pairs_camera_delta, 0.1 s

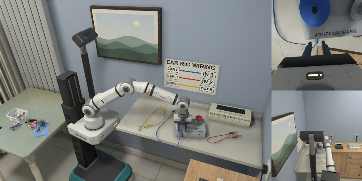R 316 268 1532, 6 84 53, 99 3 -17, 34. Base. Camera 1144, -6 -85 -53

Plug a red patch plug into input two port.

position x=-8 y=-28 z=-22 rotation rx=+0.3 ry=+3.4 rz=+2.1 grip=-2
